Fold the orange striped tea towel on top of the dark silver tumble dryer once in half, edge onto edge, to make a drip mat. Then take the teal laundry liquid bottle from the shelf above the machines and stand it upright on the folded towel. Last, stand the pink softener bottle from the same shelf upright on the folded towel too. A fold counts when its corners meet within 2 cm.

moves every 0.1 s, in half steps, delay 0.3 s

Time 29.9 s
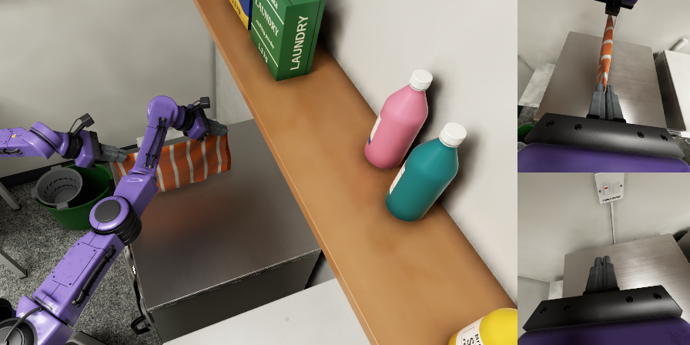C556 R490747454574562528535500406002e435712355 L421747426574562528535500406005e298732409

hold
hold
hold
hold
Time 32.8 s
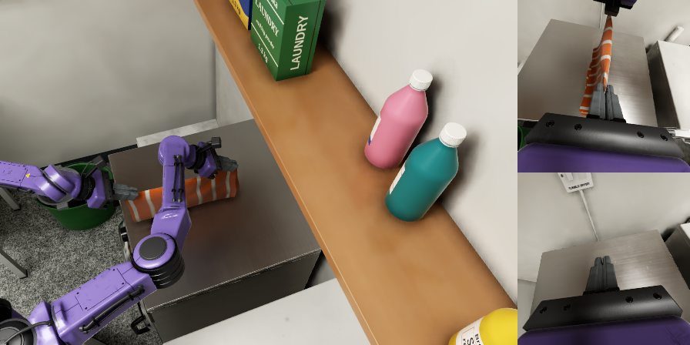C556 R500763428574561528535500406002e464712331 L431764400574562526534500406005e309743403

R531590418 L532590415500510500500e533544462
R531592418 L531592418500510500500e532542460
R530592419 L531592418500510500500e532542456
R531592418 L530592419500508500500e533540453
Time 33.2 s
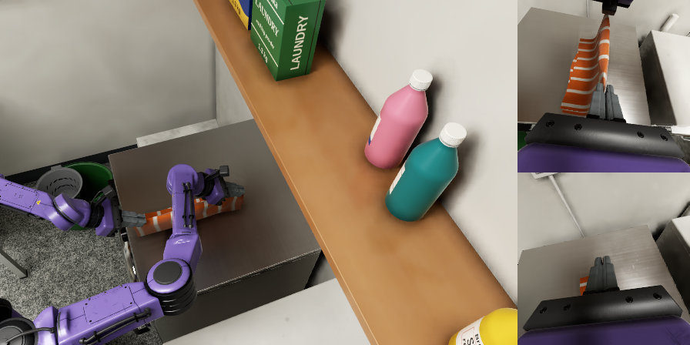C556 R506777414574561528535500406002e470717319 L437777386575562524530500405005e316750397

R531592418 L531590416500508500500e534538450
R531590418 L530590419500508500500e535534448
R530584421 L530584421500508500500e534530446
R527576427 L527576427499508498500e532526447
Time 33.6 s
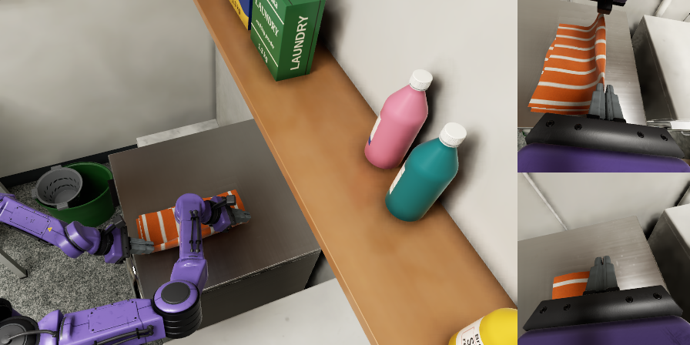C556 R511792401574561528535500406002e473722310 L443792373576562520525500403005e321756390

R523560438 L522560436e528522453
R518544451 L518544449e524516462
R513526467 L510524466e516510474
R506512481500500500510 L506510481500500500510
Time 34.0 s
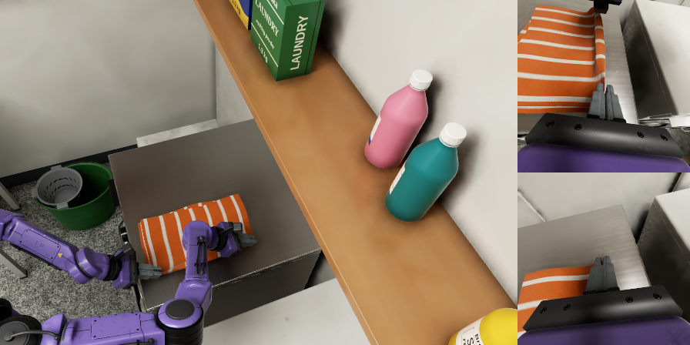C556 R516805388574562528535500406002e474725303 L448805360577562517521500402005e327761381

R505504491 L501502493501500502508
R503500496500500500514 L502500495500500500519
R501498497 L500500496
R503498492 L503500492500500500500
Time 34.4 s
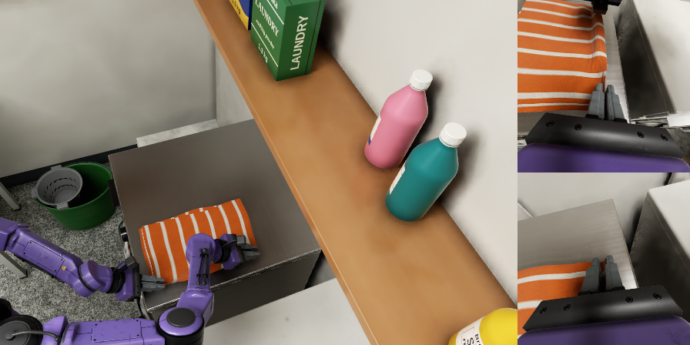C556 R518809384574562528535500406012e474726300 L449808356577561517521500402014e329762378

R506498479 L506500479
R512496465 L513496467
R517482461 L515482462
R515460466500500500514 L514460464500500500514e517498485
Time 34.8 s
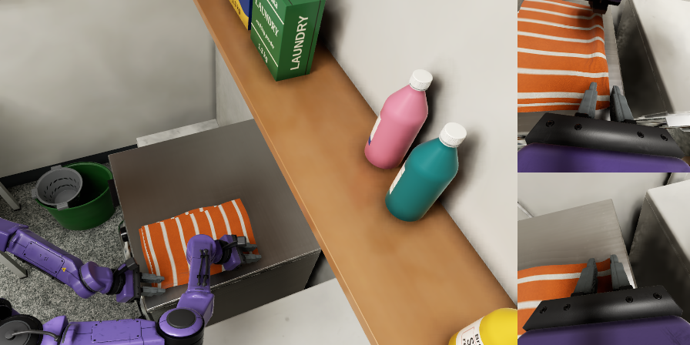C556 R518809383574562528535500406026e475726300 L449809355577561516521500402026e330762377

R507432483 L505432482e507492501
R498414501500500500534 L498414501500500500521e501488515
R492414515 L494414514e497482526
R492430520 L492430520e496484524
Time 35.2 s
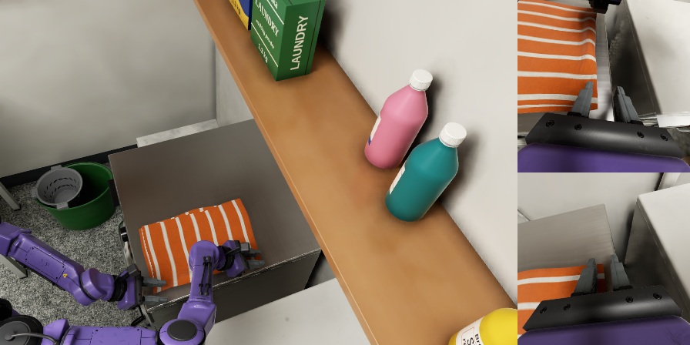C556 R521804377574562528535500406040e476723292 L452804349577562516521500402040e333762374

R494456516 L495454513
hold
hold
hold
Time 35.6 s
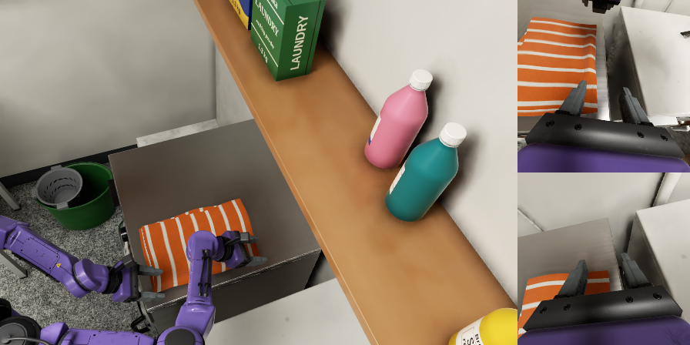C556 R520791379574562528535500406060e476720289 L451791351577562516521500402060e332759378

L500500500
hold
R500488496501500497500 L488496508500498500506
R501466488502502495500 L471490523500492500500
R502432481502502490504 L447480541500486500511e457516525
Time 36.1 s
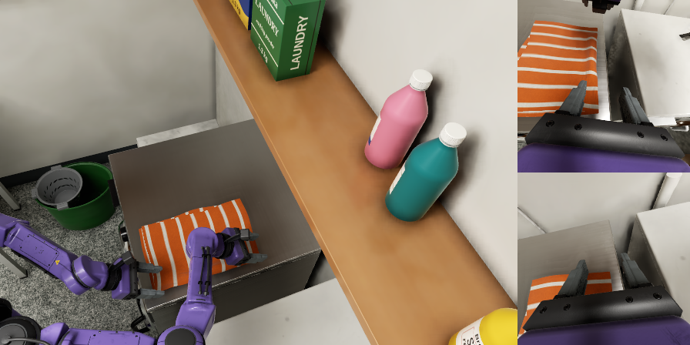C556 R520790380574562528535500406060e476720289 L451790351577562517521500402060e333759378

R500400473503504488500 L422470560500478500500e437522531
R503370465505504482506 L404464573499474498510e424526535
R504350458506506479500 L392460584500470500500e415522537
R504338454505506478503 L387460588500470500506e409520537
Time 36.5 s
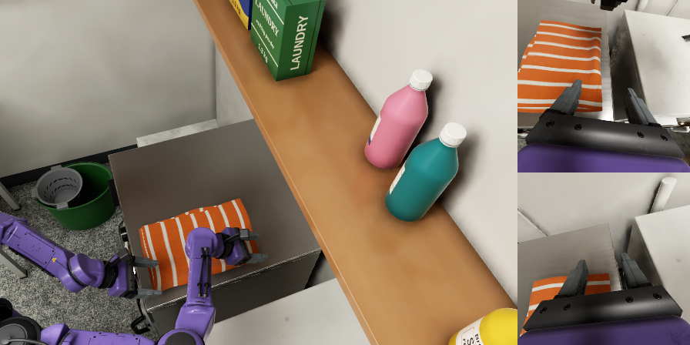C556 R520784378576559528535500406064e476718284 L446788355576562520525500403077e327761382

R506332453507506477500 L387462593500472500500e406512535
R505330451507506477504 L388466594500476500500e401506535
R505328451507506477500 L390470598500478500500e397498535
R503328452507508477503 L390472598501480502500e394490534
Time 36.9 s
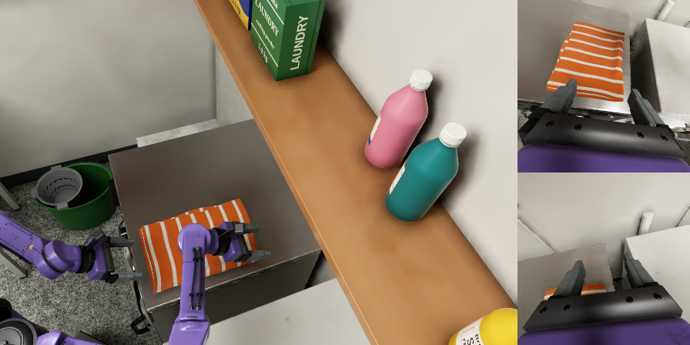C556 R521760371582550527532499405071e474716272 L428782368572562531540500408093e312764388

R503328452507508477500 L391474600501482502500e391482531
R503328452507508477504 L392474599501484502500e387474528
R505328451507506477500 L393476601500484500500e384466523
R505328451507506477503 L396476597500484500500e386462517
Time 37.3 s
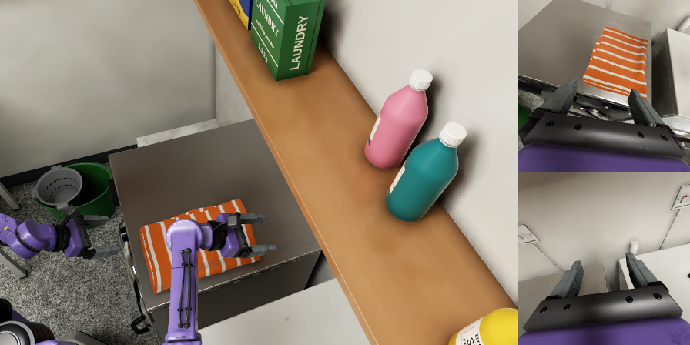C556 R521732363589537526529499404078e471716264 L410777384568562540551499414093e295763393

R503328452507506477500 L399476594500484500500e392458510
R502330450507506477504 L412478580501488502500e406460503
R502330450507506477500 L431482564501490502500
R505330451507506477503 L454488542
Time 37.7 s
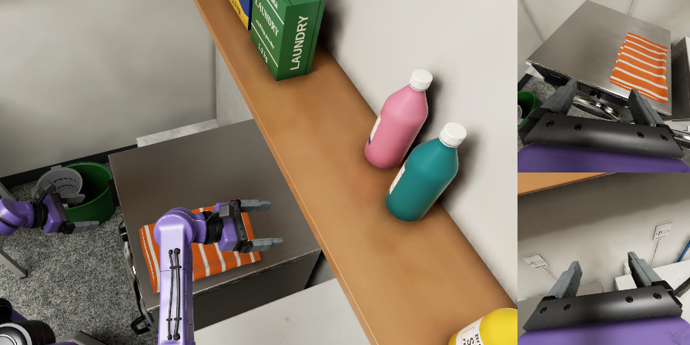C556 R522703355594525524525499403085e470715262 L393773400564562546558499419093e276757396

R510332453507508477500 L477496522500496500500
R529344459505506478500 L491498509
R559366471504506480500
R589402486504504485500
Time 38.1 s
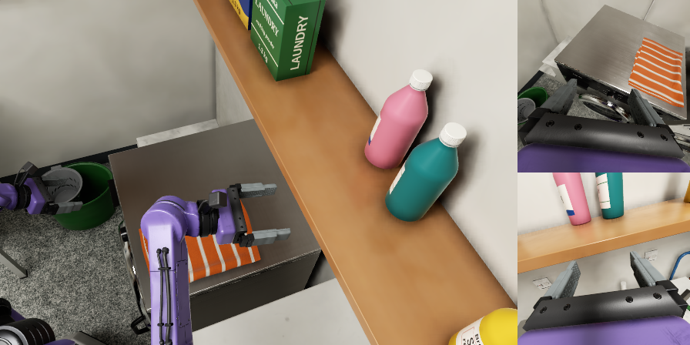C556 R522679348597513522523500403092e471713263 L382770409562562549562500422093e267753396

R612442501
R620474513
R621496521
R606504522
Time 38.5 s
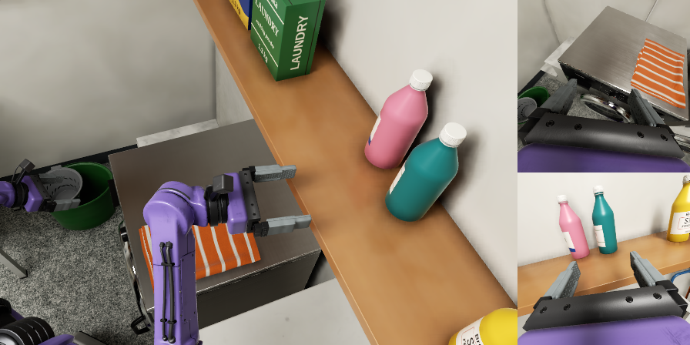C556 R532654342598502519519500402092e473708270 L381770411561562549563500422093e265752396

R587506518
R557506512
R530504508
hold
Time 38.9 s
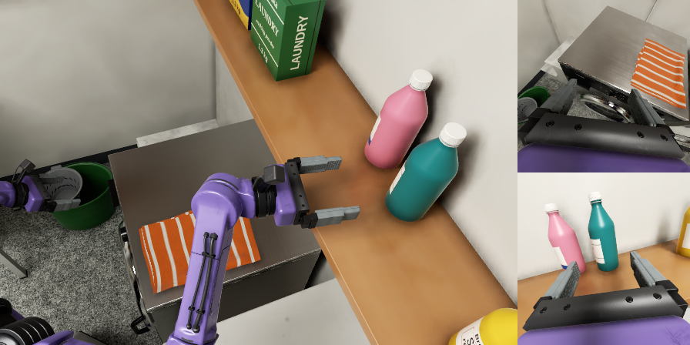C556 R551652345598501518518500402092e474705275 L381770411561562549563500422093e265752396

hold
hold
R523500507e503502514
R547498510
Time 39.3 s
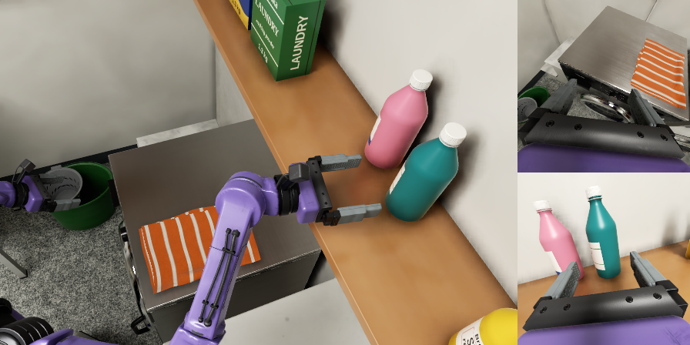C556 R557653346598500519519500402092e474704276 L381770411561562549563500422093e265752396

R575498517
R589498519
R592498520
R589498519
